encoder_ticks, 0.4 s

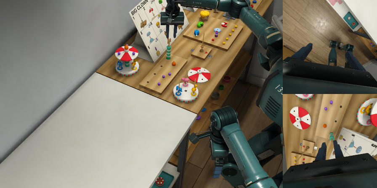R joints 94 70 -89 68 -90 95 -95, 471 -546 176, 0 1 -100, 100 5 0, 24. L joints 94 63 -73 127 -76 105 -114, 340 240 242, 0 0 -100, 0 -100 0, 110. Torso joints 356. Base. Camera 541 959 1261, 4 -71 -71, -100 -5 -1
3118,2847,1032,2816,1026,3126,963,24,3117,2766,1218,3496,1186,3244,755,110,356,0,0,2048

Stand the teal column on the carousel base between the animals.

3095,2832,1028,2765,1022,3096,925,24,3117,2766,1218,3495,1186,3244,755,110,356,0,0,2048
